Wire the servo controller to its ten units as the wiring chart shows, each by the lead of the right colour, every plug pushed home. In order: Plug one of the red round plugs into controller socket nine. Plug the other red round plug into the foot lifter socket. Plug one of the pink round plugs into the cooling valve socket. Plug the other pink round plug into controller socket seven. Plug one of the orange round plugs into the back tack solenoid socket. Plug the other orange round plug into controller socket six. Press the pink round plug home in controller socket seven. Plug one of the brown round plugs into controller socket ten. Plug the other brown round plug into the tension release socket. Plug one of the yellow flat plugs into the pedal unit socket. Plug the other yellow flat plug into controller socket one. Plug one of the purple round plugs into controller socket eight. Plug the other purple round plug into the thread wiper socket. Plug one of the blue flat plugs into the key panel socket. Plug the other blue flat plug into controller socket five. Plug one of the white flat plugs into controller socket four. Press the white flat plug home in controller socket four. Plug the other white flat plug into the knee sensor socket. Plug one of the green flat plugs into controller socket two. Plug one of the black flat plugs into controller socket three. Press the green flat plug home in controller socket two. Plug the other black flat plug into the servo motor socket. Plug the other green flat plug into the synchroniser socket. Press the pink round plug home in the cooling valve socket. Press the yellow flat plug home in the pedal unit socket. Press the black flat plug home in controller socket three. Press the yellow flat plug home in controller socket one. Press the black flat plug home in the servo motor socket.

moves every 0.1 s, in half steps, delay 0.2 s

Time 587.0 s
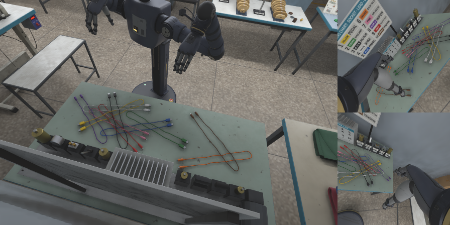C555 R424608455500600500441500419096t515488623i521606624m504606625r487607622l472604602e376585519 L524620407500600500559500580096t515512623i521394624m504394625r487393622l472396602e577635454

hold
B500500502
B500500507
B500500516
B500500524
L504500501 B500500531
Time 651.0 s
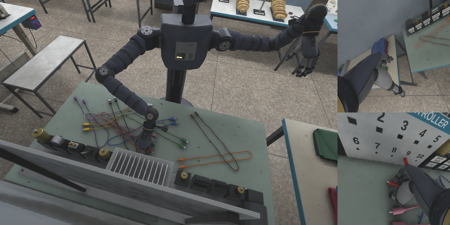C555 R485716334521597484438500421000t518535605i519557607m507543566r490540559l479539554e427644406 L661620409500600500495500600096t515512623i521394624m504394625r487393622l472396602e672635479

Rt502512493i503488492m500501498r500501498l500501499
Rt502514493i503486492m500501499l500501499
Rt502515492m500501499r500501499l500501499
R500496500t502517491i503484491r500501499
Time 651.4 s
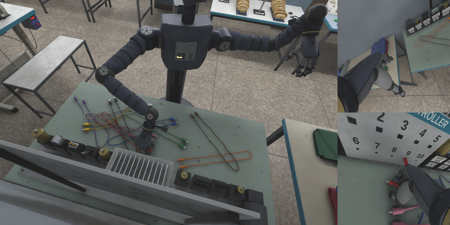C555 R485716334521597484438500421000t518535605i519557606m507544563r490542557l478541552e427644406 L661620409500600500495500600096t515512623i521394624m504394625r487393622l472396602e672635479

R499488501
R497478503t502515492i503484491
R496468504t502511495i502488494m500500499r500501499
R490462507500504500500t501506498i501492497l500501499
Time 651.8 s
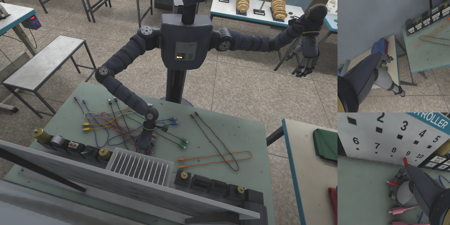C555 R485714335521597484438500421000t518536605i519557607m507545563r490543556l478542551e426643407 L661620409500600500495500600096t515512623i521394624m504394625r487393622l472396602e672635479

R486460508500510500500l500501500
R482466510500518500500t501507497i502492496
R474474511500524500500i501492495m500500501
R473484513500526500500
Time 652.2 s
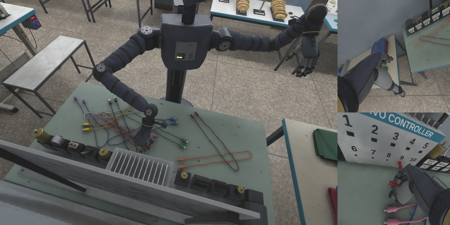C555 R482706336520597483434500424001t518535606i519557608m507545562r490543555l478542550e424640408 L661620409500600500495500600096t515512623i521394624m504394625r487393622l472396602e672635479

R474490511500528500500
R477494511500528500500
R479498510500528500500
R479500510501526501500
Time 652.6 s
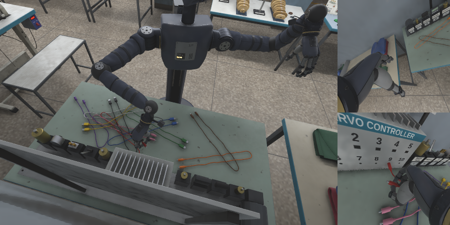C555 R477703338516596479421500439001t518535606i518557608m507545563r490543555l478543551e424639408 L661620409500600500495500600096t515512623i521394624m504394625r487393622l472396602e672635479

R477500511501528501500
R476498510500528500500
R474498511500528500500
R474498511500528500500
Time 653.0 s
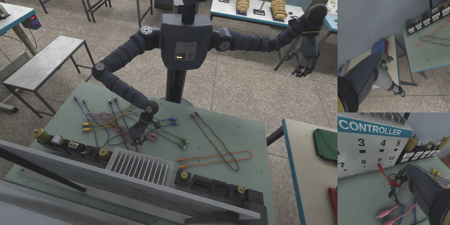C555 R472703341511597477410500457001t518535606i518557608m507545563r490543555l478543551e424640408 L661620409500600500495500600096t515512623i521394624m504394625r487393622l472396602e672635479

R476498510500528500500
R474498508500528500500
R476498510501526501500
R476500510501526501500
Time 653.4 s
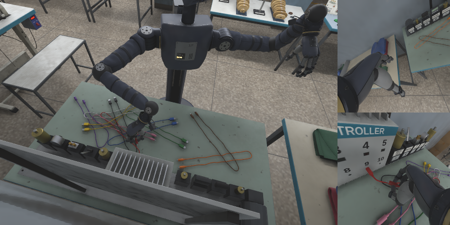C555 R466702343507597475403500476001t518535606i518557608m507545563r490543555l478543551e425641408 L661620409500600500495500600096t515512623i521394624m504394625r487393622l472396602e672635479

R473500510500528500500
R470500510500528500500
R467500510500528500500
R465502510500528500500
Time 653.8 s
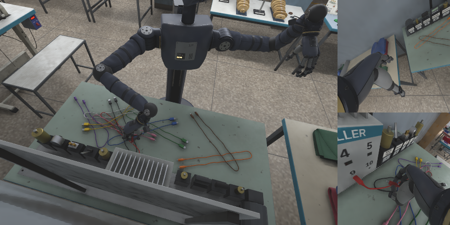C555 R460702345501597474400500496001t518535606i518557608m507545563r490543555l478543551e425642408 L661620409500600500495500600096t515512623i521394624m504394625r487393622l472396602e672635479

R459504510500528500500
R458504508500526500500
R456504507500524500500
R456504507501522501500
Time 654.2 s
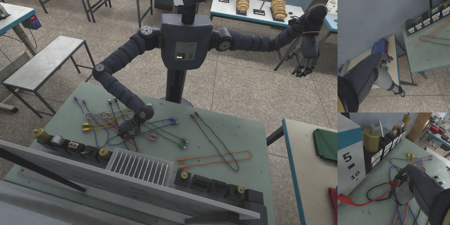C555 R452703347496597474401500517001t518535606i518557608m507545563r490543555l478543551e423642409 L661620409500600500495500600096t515512623i521394624m504394625r487393622l472396602e672635479

R455504508501522501500
R453502507500524500500
R453504507500522500500
R459504507500520500500
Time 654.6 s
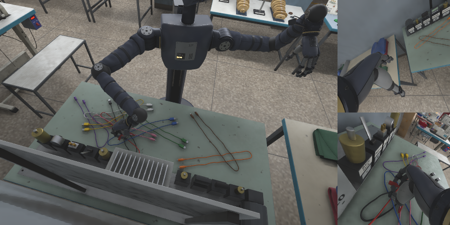C555 R442704348491597476406500533001t518535606i518557608m507545563r490543555l478543551e421643411 L661620409500600500495500600096t515512623i521394624m504394625r487393622l472396602e672635479

R466502505500516500500
R476502504500512500500
R484502504500508500500
R491500503
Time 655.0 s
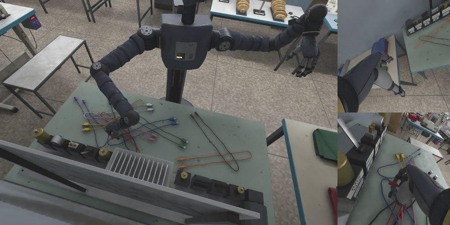C555 R434704349488597477411500546001t518535606i518557608m507545563r490543555l478543551e419643413 L661620409500600500495500600096t515512623i521394624m504394625r487393622l472396602e672635479

hold
hold
hold
hold
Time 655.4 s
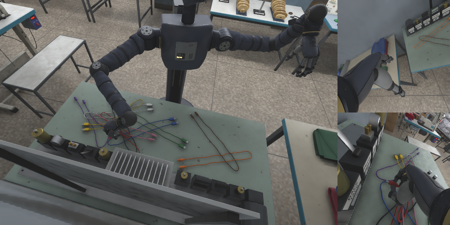C555 R433704350488597478412500548001t518535606i518557608m507545563r490543555l478543551e419643413 L661620409500600500495500600096t515512623i521394624m504394625r487393622l472396602e672635479

hold
R497500500
R493502501
R489502503
R489502503
R489502503
